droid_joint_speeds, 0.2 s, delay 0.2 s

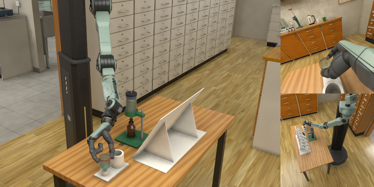R joints 112 40 36 -52 -32 126, -294 -736 97, -9 -75 -66, -99 12 0, 29, tips 19 22 149, 20 88 150, 8 52 81, -13 49 72. Torso joints 706. Base. Camera -804 -1788 884, 51 77 -38, 84 -55 2

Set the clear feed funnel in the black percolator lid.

[-0.01, -0.20, 0.76, 0.54, -0.40, -0.67, 0.88, 0.000, 0.000, 0.000, 0.000, 0.000, 0.000, 0.000, 0.000, -0.006, 0.000, 0.001, -0.005, 0.000, 0.000, 0.000, 0.00]
